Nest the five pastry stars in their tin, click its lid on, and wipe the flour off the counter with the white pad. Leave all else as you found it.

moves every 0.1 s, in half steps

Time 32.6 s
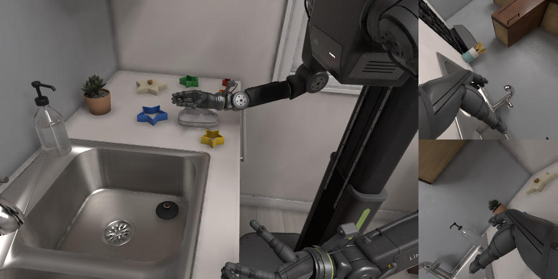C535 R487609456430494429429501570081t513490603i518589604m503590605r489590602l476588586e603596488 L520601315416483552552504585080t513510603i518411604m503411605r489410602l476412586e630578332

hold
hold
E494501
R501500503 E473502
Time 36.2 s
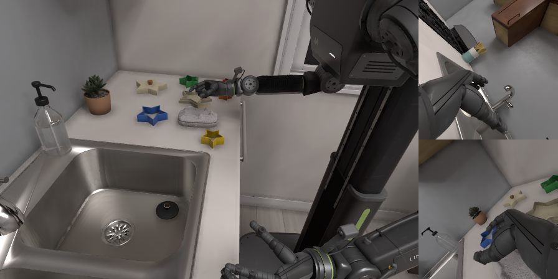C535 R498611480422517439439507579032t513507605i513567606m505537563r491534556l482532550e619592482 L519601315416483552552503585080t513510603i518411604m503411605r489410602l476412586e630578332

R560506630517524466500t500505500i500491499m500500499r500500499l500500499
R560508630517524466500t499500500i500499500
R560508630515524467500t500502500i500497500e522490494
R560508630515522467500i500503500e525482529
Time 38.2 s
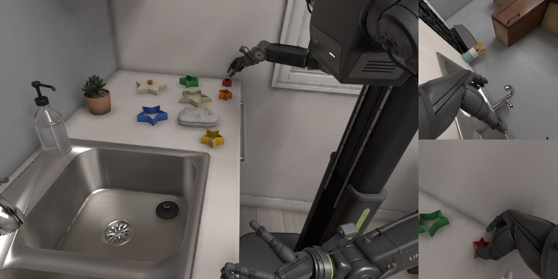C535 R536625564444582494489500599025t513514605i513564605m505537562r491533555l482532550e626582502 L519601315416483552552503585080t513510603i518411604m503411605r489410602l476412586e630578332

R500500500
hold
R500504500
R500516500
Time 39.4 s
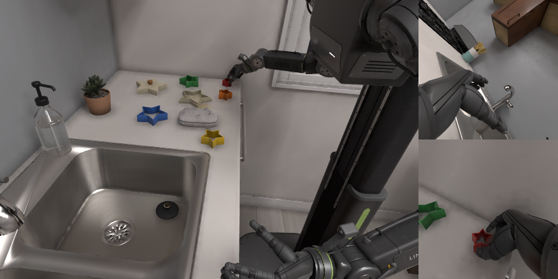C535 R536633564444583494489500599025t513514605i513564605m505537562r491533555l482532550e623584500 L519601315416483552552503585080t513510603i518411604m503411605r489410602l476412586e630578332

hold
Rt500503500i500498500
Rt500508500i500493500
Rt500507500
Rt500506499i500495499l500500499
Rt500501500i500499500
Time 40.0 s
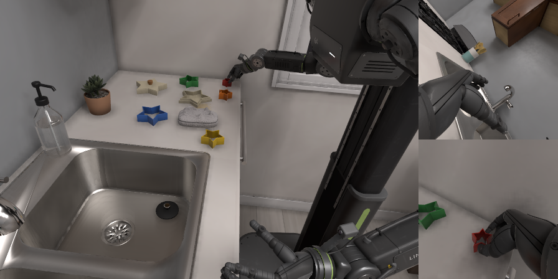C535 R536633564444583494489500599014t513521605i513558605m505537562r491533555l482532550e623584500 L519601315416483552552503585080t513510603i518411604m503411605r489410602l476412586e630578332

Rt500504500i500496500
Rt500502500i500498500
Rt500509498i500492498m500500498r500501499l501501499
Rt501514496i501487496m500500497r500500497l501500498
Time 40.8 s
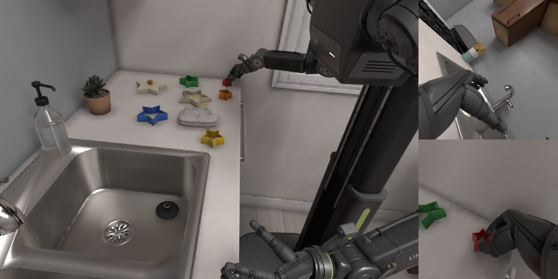C535 R536633564444583494489500599011t513523604i513556605m505537558r492534552l483533547e623584500 L519601315416483552552503585080t513510603i518411604m503411605r489410602l476412586e630578332

R470440469500492500500r500500498l500500498
R449438447500484500500e501494513
R429452426500478500500m500500498r500500498l500500498e489500513
R417470413500474500500
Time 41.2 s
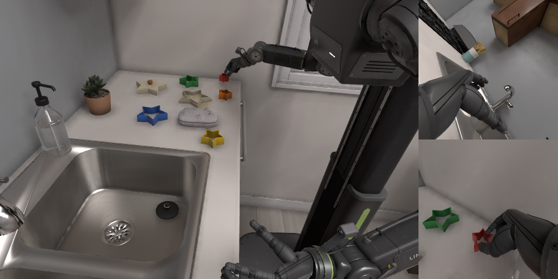C535 R531625559445583492485500599011t513523604i513556605m505537556r492533550l482533545e623583502 L520601315416483551552503586080t513510603i518411604m503411605r489410602l476412586e630578332

R407486404500472500500
R403494402498470501500m500501498r500501499l500501499
R402498400498470501500
R404498399499470503500
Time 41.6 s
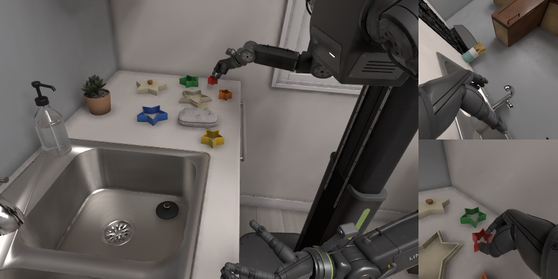C535 R516622544447583484470500595011t513523604i513556605m505538553r492534548l482533544e616586502 L519601315416483551552503586080t513510603i518411604m503411605r489410602l476412586e630578332

R408502402501472502500
R412504408501472502500r500501499l500501499e441518503
R427512422500478500500e448514503
R444520443500482500500e459510502
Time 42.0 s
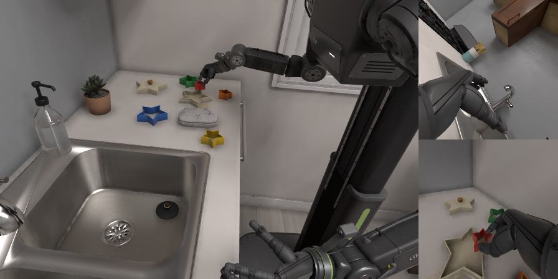C535 R500623527450583476455499589011t513523604i513556605m505538553r492535547l482535543e607590502 L519601315416483551552503586080t513510603i518411604m503411605r489410602l476412586e630578332

R467520464
R484512482498494501500r499501499
hold
hold
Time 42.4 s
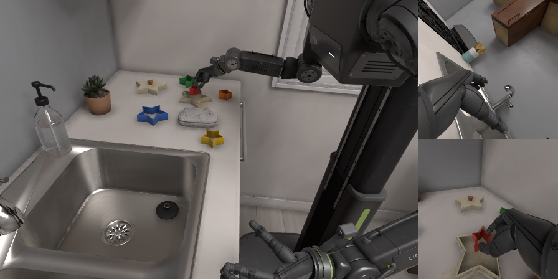C535 R496626523451583473451499587011t513523604i513556605m505538553r491536547l482535542e604591501 L519601315416483552552503585080t513510603i518411604m503411605r489410602l476412586e630578332

hold
hold
R501506502
R501514502498500501500
R501522502
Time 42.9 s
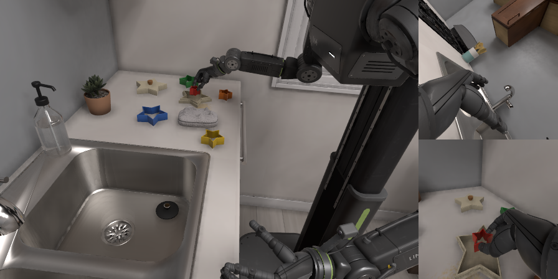C535 R496626523451583472450500587011t513523604i513556605m505538553r491536547l482535542e604591501 L519601315416483552552503585080t513510603i518411604m503411605r489410602l476412586e630578332

R503526501
R502528499
R502528499
R500520500
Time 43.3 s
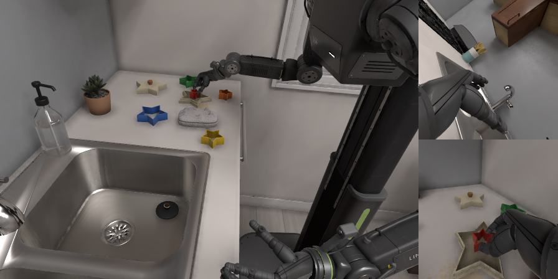C535 R496631523451582472450500587011t513523604i513556605m505538553r491536547l482535542e604591500 L519601315416483552552503585080t513510603i518411604m503411605r489410602l476412586e630578332

R500512500
hold
hold
hold
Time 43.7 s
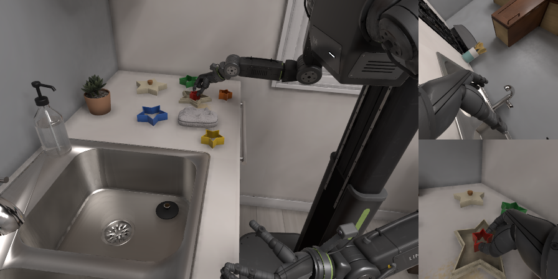C535 R496632523451582472451500587011t513523604i513556605m505538553r491536547l482535542e604592500 L519601315416483552552503585080t513510603i518411604m503411605r489410602l476412586e630578332

Rt500511497i502490497
Rt500504499i501496499
Rt500499500i500501500
Rt500499500
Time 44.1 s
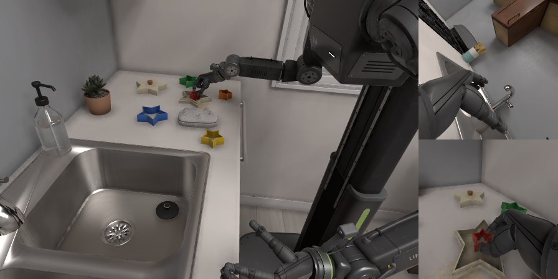C535 R496632523451582472451500587013t512522604i513557605m505538553r491536547l482535542e604592500 L519601315416483552552503585080t513510603i518411604m503411605r489410602l476412586e630578332

Rt500498500i499502500
Rt501498500i500502500
Rt501496500i500503500
Rt500496500m500499502r500500501l500500501
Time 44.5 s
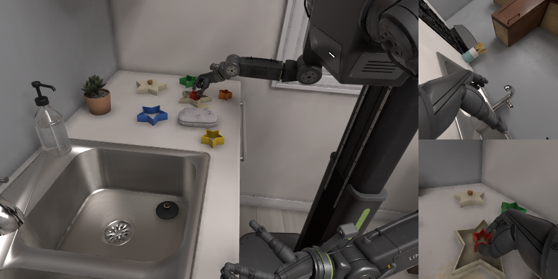C535 R496632523451582472451500587017t513520604i513560605m505538553r491536547l482535542e604592500 L519601315416483552552503585080t513510603i518411604m503411605r489410602l476412586e630578332

Rm500499505r500499503l500498504
Ri500501500m500498506r500498506l500499503
R500496500t500499500m500499506r500500504l501499505
R500484500m500500505r500500502
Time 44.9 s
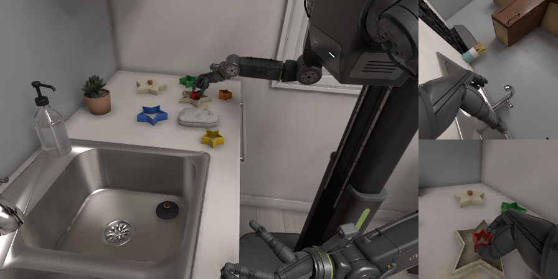C535 R496632523451582472451500587019t513517604i513562605m505536560r491535552l482533547e604592500 L519601315416483552552503585080t513510603i518411604m503411605r489410602l476412586e630578332

R503466501i500501500r500500502l501499503
R518450506l500499502
R538442509r500500502l500500501
R566450516501498497500r500500502l500500501
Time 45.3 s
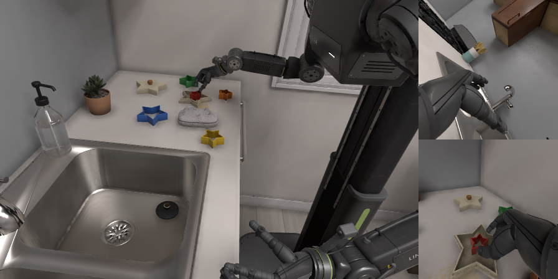C535 R499625524451582472451500587020t513517604i513563605m505536562r491534554l482533549e606590501 L519601315416483552552503585080t513510603i518411604m503411605r489410602l476412586e630578332

R591462522
R608478528502498496500e601448520
R615490528502498496500
R615500528
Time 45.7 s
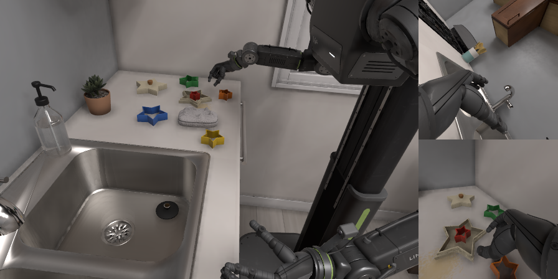C535 R516621528453584473450500586020t513517604i513563605m505536562r491534555l482533550e621583504 L519601315416483552552503585080t513510603i518411604m503411605r489410602l476412586e630578332

R607508526502498496500
R586518523
R563526516
R537522510
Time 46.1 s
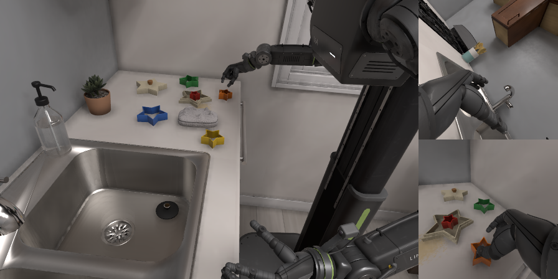C535 R530624531454584473449500586020t513517604i513563605m505536562r491534555l482533550e633576504 L520601315416483552552503585080t513510603i518411604m503411605r489410602l476412586e630578332

hold
hold
R500502500
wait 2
R499512498t500493500i500506500
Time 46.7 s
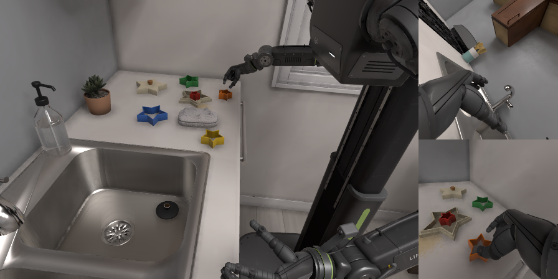C535 R531625531454585473449500586020t513517604i513563605m505536562r491534555l482533550e634575503 L519601315416483552552503585080t513510603i518411604m503411605r489410602l476412586e630578332

R499522498499500498500i500507500
R499534498t500494500
R497536499
R498536501
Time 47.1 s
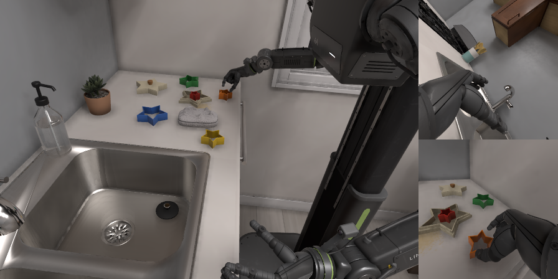C535 R531629531454585473449500586031t513510604i513569605m505536562r491534555l482533550e633576502 L519601315416483552552503585080t513510603i518411604m503411605r489410602l476412586e630578332

R500534500
R500524500
hold
hold
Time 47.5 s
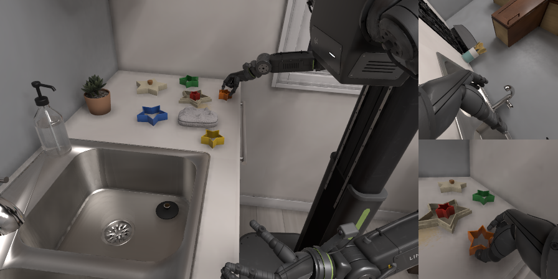C535 R531633531454585473449500586031t513510604i513570605m505536562r491534555l482533550e632577502 L519601315416483552552503585080t513510603i518411604m503411605r489410602l476412586e630578332

R500502500
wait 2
Rt500506500i500494500
Rt500511500i500488500
Rt500505500i500496500
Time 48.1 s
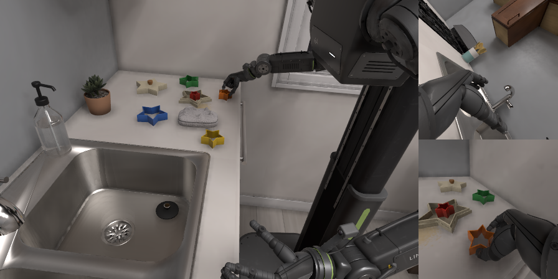C535 R531634531454585473449500586024t513514604i512564605m505536562r491534555l482533550e632578501 L519601315416483552552503585080t513510603i518411604m503411605r489410602l476412586e630578332

Rt500501500i500499500
Rt500502500i500497500
Rt501508499i501490499m500500499r500500499l500500499
Rt501514497i502485497m500500497r500500498l501500498
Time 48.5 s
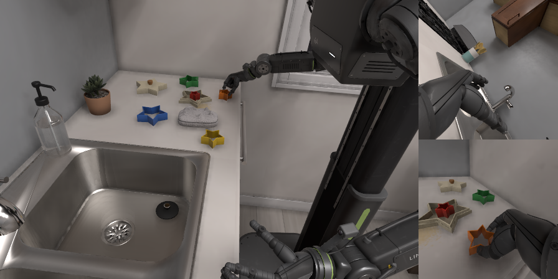C535 R531634531454585473449500586019t513517604i513561605m505536561r491534554l482533550e632578501 L519601315416483552552503585080t513510603i518411604m503411605r489410602l476412586e630578332

Rt501514497i502486497
R497486499t501516496i502485496m500500497r500500498l501501498
R492462498t501515497m500500497r500500498l501500498
R474440495r500500498
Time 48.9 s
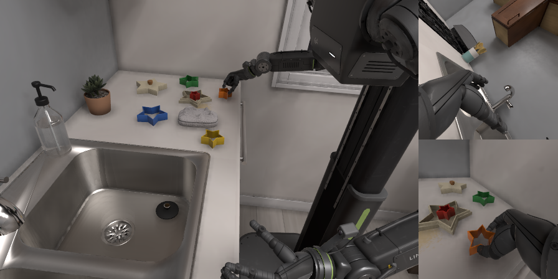C535 R530631531454585473449500586018t513518604i513560605m505537557r491534552l483533547e632577502 L519601315416483552552503585080t513510603i518411604m503411605r489410602l476412586e630578332

R448426487m500500497r500500498l500500498e472510519
R417434478e441530519
R390452473500502500500m500500498r500500498l500500498e412546516
R376474470e390556508
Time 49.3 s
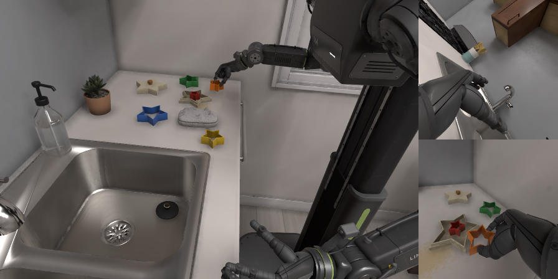C535 R520622529454585473449501586018t513518604i513560605m505537555r492534550l482533545e625581504 L520601315416483551552503586080t513510603i518411604m503411605r489410602l476412586e630578332

R371490468m500501498r500501498l500501498e382556502
R385502472501502502500e389546495
R407512477
R436516483
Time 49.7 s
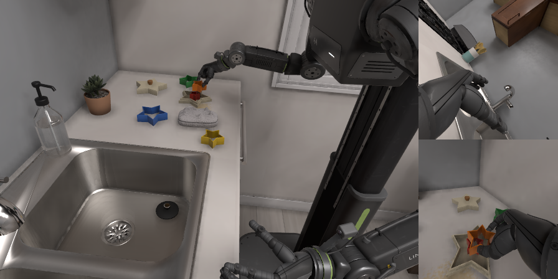C535 R500622524454585474450500587018t513518604i513560605m505537553r492535548l482534543e608588504 L519601315416483551552503586080t513510603i518411604m503411605r489410602l476412586e630578332

Rr500501499l500501499
hold
hold
R500500500
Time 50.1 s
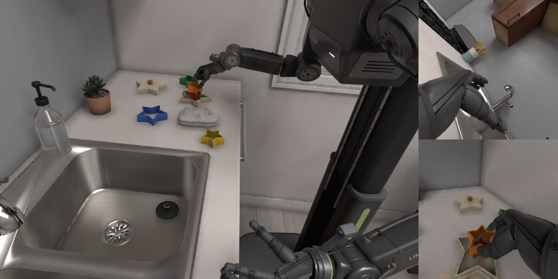C535 R497623523454585474450500587018t513518604i513560605m505537553r492536547l482535543e604590503 L519601315416483552552503585080t513510603i518411604m503411605r489410602l476412586e630578332

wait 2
R500506500499502498500
R501512502497504499500
R501520502
R501526502t502515497i501486497
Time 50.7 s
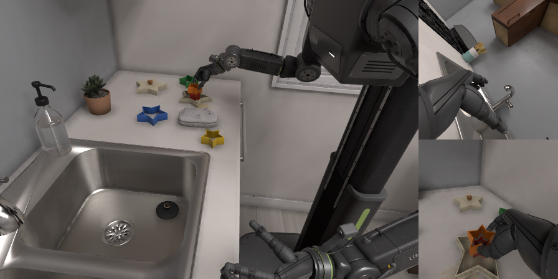C535 R497624523454585474451501587018t513518604i513560605m505537553r492536547l482535543e603591502 L519601315416483552552503585080t513510603i518411604m503411605r489410602l476412586e630578332

R500532500
R500534500
R502534499
R502530499
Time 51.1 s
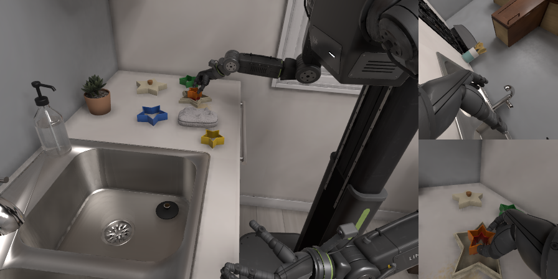C535 R496630523453584473452501588018t513518604i513561605m505537553r492536547l482535543e603591501 L519601315416483552552503585080t513510603i518411604m503411605r489410602l476412586e630578332

R502522499
hold
hold
hold
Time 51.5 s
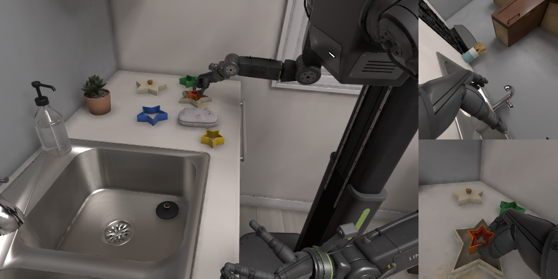C535 R497632523453584473452501588018t513518604i513561605m505537553r492536547l482535543e603592500 L519601315416483552552503585080t513510603i518411604m503411605r489410602l476412586e630578332

hold
Rt501511498i501488498
Rt500504499i500496499
Rt500499500i500501500
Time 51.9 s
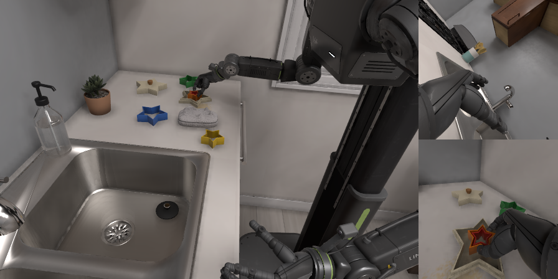C535 R497632523453584473452501588019t513517604i512561605m505537553r492536547l482535543e603592500 L519601315416483552552503585080t513510603i518411604m503411605r489410602l476412586e630578332

Rt500499500i500501500
Rt500498500i500502500
Rt500498500i500502500
Rt500495500i500505500m500500501r500499501l500500501
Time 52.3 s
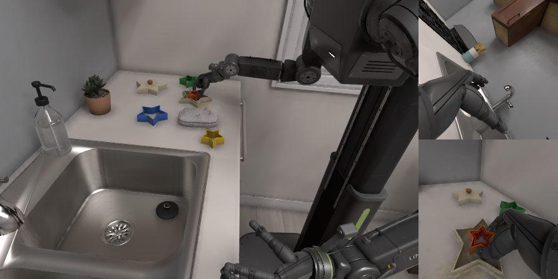C535 R497632523453584473452501588022t513515605i512563605m505537553r492536547l482535543e603592500 L519601315416483552552503585080t513510603i518411604m503411605r489410602l476412586e630578332

Rm500499505r500499504
Rm500500505r500499503l500499503
Rm500500505l501497504
R501498502m500500505r500498503l501498505
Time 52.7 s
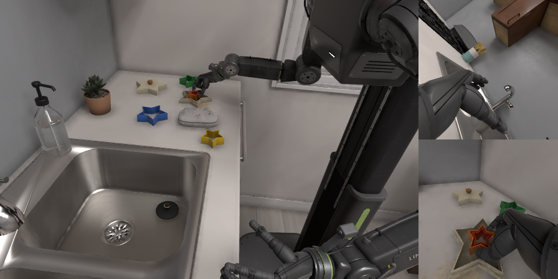C535 R497632523453584473452501588028t513511605i512567605m505537559r492535551l482533546e603592500 L519601315416483552552503585080t513510603i518411604m503411605r489410602l476412586e630578332

R500482500r500498503
R501462497
R504446476500492500500m500500501r500500502l500500501
R510438452500482500500l500500501e523484526
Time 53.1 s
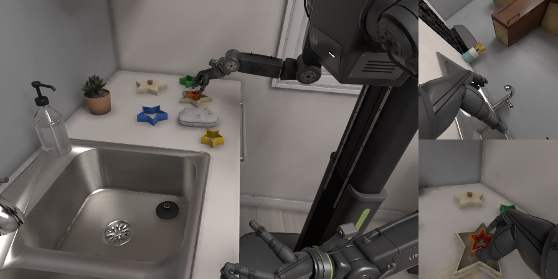C535 R497628522454584473452501587028t513511605i512567605m505537562r492533554l482532549e603591501 L519601315416483552552503585080t513510603i518411604m503411605r489410602l476412586e630578332

R516450422500468500500
R521466403500458500500r500501501
R523482388500452500500
R524492381500450500500
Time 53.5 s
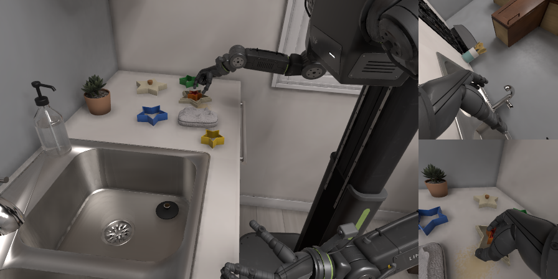C535 R500621507461585465434500575028t513511605i512567605m505537562r492534555l482532550e608588505 L519601315416483552552503585080t513510603i518411604m503411605r489410602l476412586e630578332

R524498378500450500500
R524500378497450499500
R524500378498450501500
R524500378498448501500
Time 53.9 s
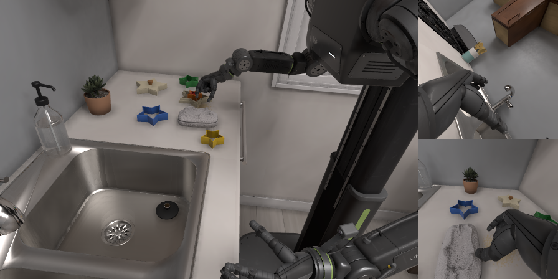C535 R504621487471585456416500555028t513511605i512567605m505537562r492534555l482532550e610586507 L519601315416483551552503585080t513510603i518411604m503411605r489410602l476412586e630578332

R524500378500448500500
R523500376500448500500e476492526
R523500376499450498500
R524500378499450498500
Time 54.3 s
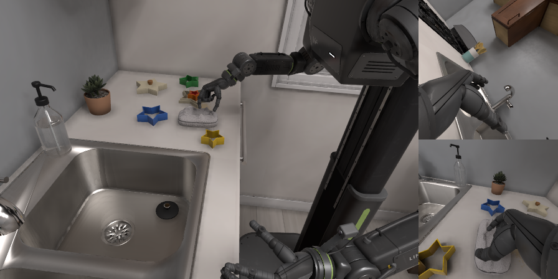C535 R508621467484585450405500530028t513511605i512567605m505537562r492534555l482532550e608586510 L519601315416483551552503586080t513510603i518411604m503411605r489410602l476412586e630578332

R522502382499450498500
R521508389498452501500
R518516407498460501500
R515524428498470501500
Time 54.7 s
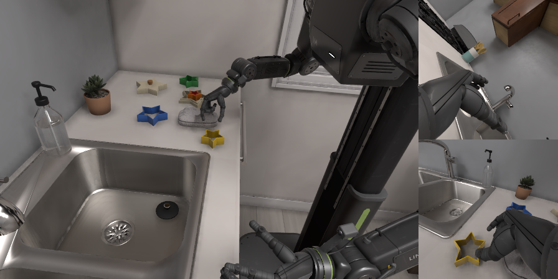C535 R511623450497585447400500507028t513511605i512567605m505537562r492534555l482532550e602587510 L519601315416483551552503586080t513510603i518411604m503411605r489410602l476412586e630578332

R509520457
R505512478500490500500
hold
hold
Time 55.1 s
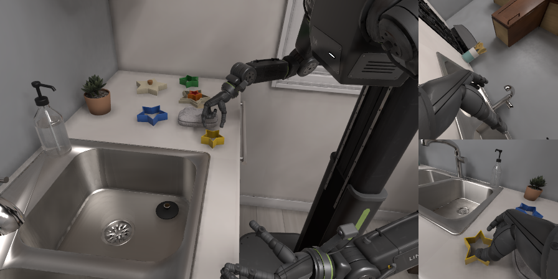C535 R512625446500585447400500501028t513511605i512567605m505537562r492534555l482532550e599588509 L519601315416483551552503586080t513510603i518411604m503411605r489410602l476412586e630578332

R500500500
hold
R500506500t500495500i501505500
R500516500t500493500i501507500
R500526500498500501500i500506500
R500534500
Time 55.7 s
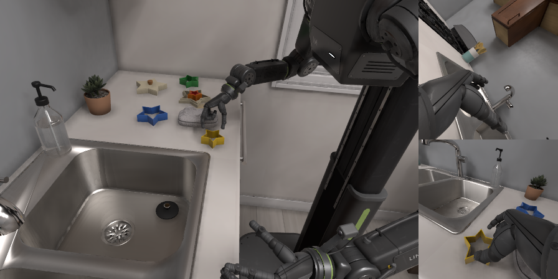C535 R512626446500585447400500500036t513506605i513573605m505537562r492534555l482532550e599588509 L519601315416483551552503585080t513510603i518411604m503411605r489410602l476412586e630578332

R500536500
R501536502
R501528502
R501518502
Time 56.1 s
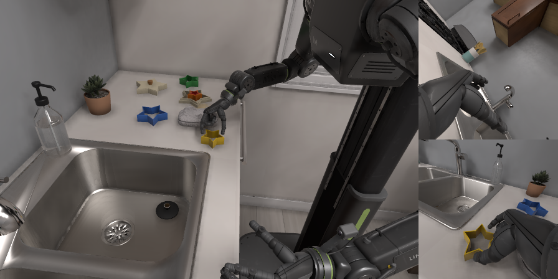C535 R512632446500585447400500500039t513504605i512574605m505537562r492534555l482532550e600588508 L519601315416483552552503585080t513510603i518411604m503411605r489410602l476412586e630578332

hold
hold
hold
hold
Rt500506500i500495500
